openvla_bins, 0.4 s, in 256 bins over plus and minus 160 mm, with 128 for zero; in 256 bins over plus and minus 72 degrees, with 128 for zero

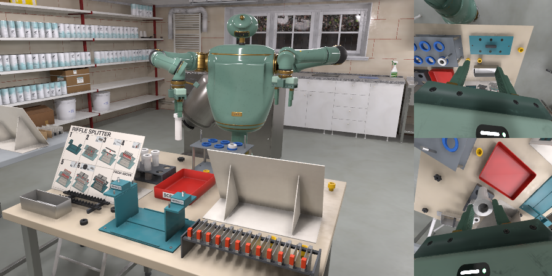R -132 -112 1626, -1 96 27, 33 25 -91, 41. L 357 -164 1648, -1 96 28, 79 17 -59, 58. Base. Camera 663, 1 -96 -27

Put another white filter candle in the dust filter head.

185 122 152 128 128 128 81 128 128 128 128 128 128 134 128 128 128
